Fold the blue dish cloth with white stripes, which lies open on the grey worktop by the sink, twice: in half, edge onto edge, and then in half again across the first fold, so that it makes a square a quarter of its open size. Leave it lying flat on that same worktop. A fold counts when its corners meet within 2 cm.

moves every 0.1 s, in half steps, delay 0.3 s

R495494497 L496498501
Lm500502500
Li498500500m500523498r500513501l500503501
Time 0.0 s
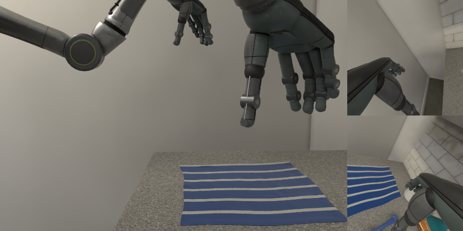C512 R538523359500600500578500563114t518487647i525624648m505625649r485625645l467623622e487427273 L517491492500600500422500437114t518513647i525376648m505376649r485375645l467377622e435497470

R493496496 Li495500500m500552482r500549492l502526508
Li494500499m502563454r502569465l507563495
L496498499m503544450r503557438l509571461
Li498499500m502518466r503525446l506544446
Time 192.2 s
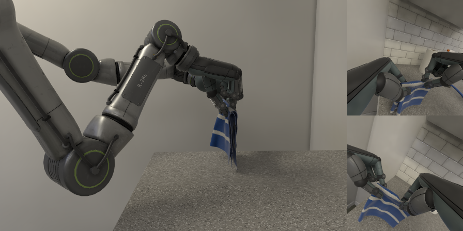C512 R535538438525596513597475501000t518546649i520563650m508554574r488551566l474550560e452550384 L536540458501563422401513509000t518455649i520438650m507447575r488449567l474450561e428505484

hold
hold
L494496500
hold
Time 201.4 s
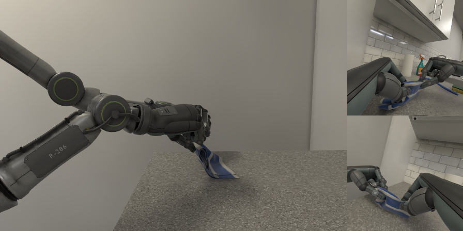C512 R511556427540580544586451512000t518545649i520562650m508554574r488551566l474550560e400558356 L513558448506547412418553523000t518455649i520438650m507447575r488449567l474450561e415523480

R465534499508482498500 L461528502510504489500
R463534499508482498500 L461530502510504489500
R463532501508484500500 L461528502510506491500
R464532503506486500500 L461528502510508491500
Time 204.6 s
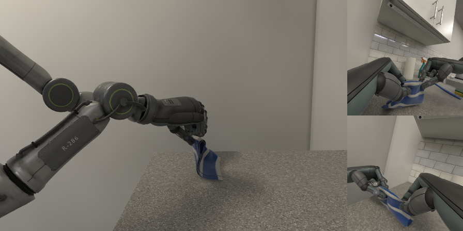C512 R513551431533584543589457516000t517545649i520562650m508554574r488551566l474550560e414559361 L514552452511545411417553516000t518455649i520438650m507447575r488449567l474450561e411527479

R540462510481522505500 L538462502507488513500
R539468508481520505500 L538466502509490512500
R539476508483518505500 L538476502509492512500
R539482508485514504500 L538482502511494512500
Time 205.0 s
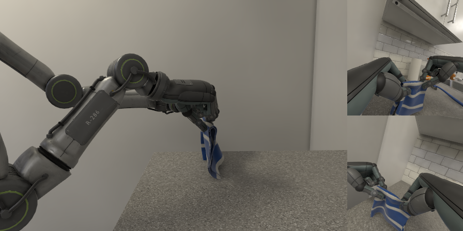C512 R521543432534589531592461509000t517545649i520562650m508554574r488551566l474550560e426558372 L522546452513548413412546512000t518455649i520438650m507447575r488449567l474450561e414524479

R539488508485512504500 L538488502511494512500
R535490507486510504500 L533490502509496510500
R524492504490508503500 L521492501508496506500
hold
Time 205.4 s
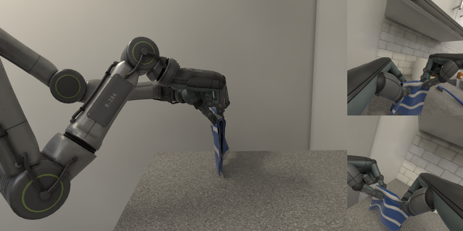C512 R528540433534592519593465503000t517545649i520562650m508554574r488551566l474550560e436555379 L529542453513553416409539511000t518455649i520438650m507447575r488449567l474450561e419518480

hold
hold
R496498501 L496496499
hold
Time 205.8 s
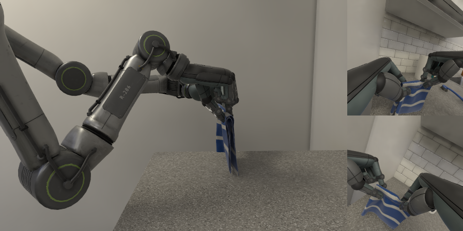C512 R532540433533593513594467501000t517545649i520562650m508554574r488551566l474550560e441554381 L533542453513557419407535510000t518455649i520438650m507447575r488449567l474450561e422515480

hold
hold
hold
R496498501
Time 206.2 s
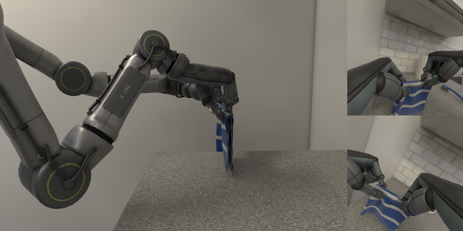C512 R532540433533593513594466501000t517545649i520562650m508554574r488551566l474550560e441553381 L533542453513557419407536510000t518455649i520438650m507447575r488449567l474450561e422515480

hold
hold
hold
hold
